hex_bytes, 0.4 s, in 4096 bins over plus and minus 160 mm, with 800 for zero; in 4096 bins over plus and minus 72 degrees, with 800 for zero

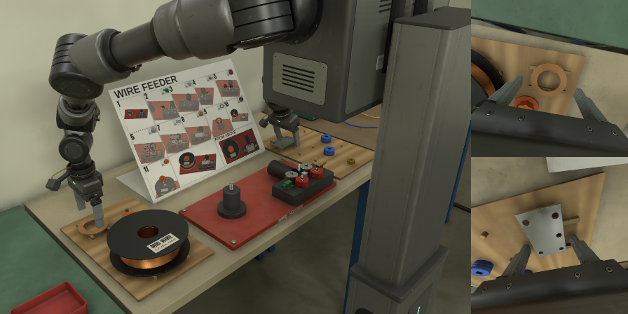R 191 706 1512, 24 94 24, -70 -1 72, 78. L -400 673 980, 0 100 0, -66 0 75, 102. Base. Camera 731, -1 46 89, 100 1 0

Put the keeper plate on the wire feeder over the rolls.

8147FD78A80386B7FF49F80080080080080080012A800800800
